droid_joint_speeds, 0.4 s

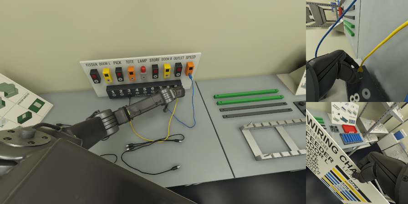R joints 41 113 -43 66 109 -71 -7, 286 -728 1272, -16 11 -98, 83 -52 -19, 0, tips 12 34 104, 17 44 105, 3 43 104, -11 41 102, -23 41 92. L joints 32 17 -48 71 4 -32 -24, 645 97 910, 64 36 -68, -49 87 -1, 1, tips 14 -29 103, 14 -48 106, 5 -38 53, -9 -36 47, -19 -35 43. Torso joints 873. Base. Head 23 54. Camera 117 22 1534, 54 23 -81, 39 -92 0

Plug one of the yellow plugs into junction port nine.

[0.01, 0.00, -0.01, -0.02, 0.01, 0.00, -0.02, 1.00, 0.000, 0.000, 0.000, 0.000, 0.000, 0.000, 0.000, 0.000, 0.000, 0.000, 0.000, 0.000, 0.000, 0.000, 0.000, -0.06, -0.03, 0.02, 0.09, -0.10, -0.08, 0.04, 1.00, 0.000, 0.000, 0.000, 0.000, 0.000, 0.000, 0.000, 0.000, 0.000, 0.000, 0.000, 0.000, 0.000, 0.000, 0.000, 0.000, 0.000, 0.000, 0.000, 0.00, 0.00]
